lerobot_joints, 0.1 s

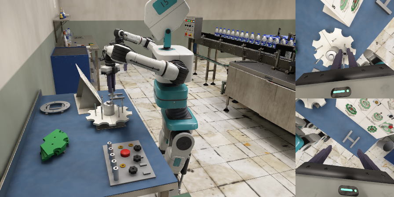R joints 118 78 -94 114 -75 109 -3, 360 -380 259, 0 0 -100, 66 -76 0, 108. L joints 110 2 -101 85 111 -83 42, 414 -57 191, 0 0 -100, -61 -79 0, 21. Torso joints 403. Base. Camera 324 1375 699, -9 -92 -37, -100 10 1
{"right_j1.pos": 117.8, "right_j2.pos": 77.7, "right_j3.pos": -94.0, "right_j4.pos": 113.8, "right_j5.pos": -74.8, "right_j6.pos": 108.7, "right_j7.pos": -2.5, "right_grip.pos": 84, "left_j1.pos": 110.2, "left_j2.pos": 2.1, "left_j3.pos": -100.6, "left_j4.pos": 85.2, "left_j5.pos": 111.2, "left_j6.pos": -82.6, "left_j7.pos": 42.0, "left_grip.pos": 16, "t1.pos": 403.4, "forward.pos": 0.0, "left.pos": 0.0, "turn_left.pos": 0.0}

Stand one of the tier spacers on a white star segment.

{"right_j1.pos": 117.8, "right_j2.pos": 77.7, "right_j3.pos": -94.0, "right_j4.pos": 113.8, "right_j5.pos": -74.8, "right_j6.pos": 108.7, "right_j7.pos": -2.5, "right_grip.pos": 84, "left_j1.pos": 108.9, "left_j2.pos": 2.1, "left_j3.pos": -101.4, "left_j4.pos": 85.7, "left_j5.pos": 110.0, "left_j6.pos": -81.5, "left_j7.pos": 42.4, "left_grip.pos": 0, "t1.pos": 403.3, "forward.pos": -0.2, "left.pos": 0.0, "turn_left.pos": 0.0}
